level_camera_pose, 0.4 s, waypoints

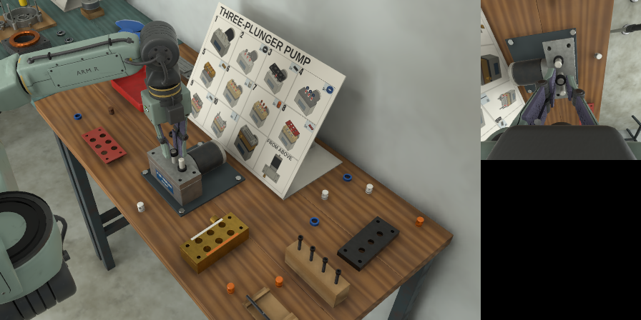R -150 708 785, 0 100 0, -86 0 -51, 18. Base. Camera 826, -1 69 72, 100 1 0
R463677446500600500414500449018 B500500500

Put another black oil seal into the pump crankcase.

R463678446500600500416500446011
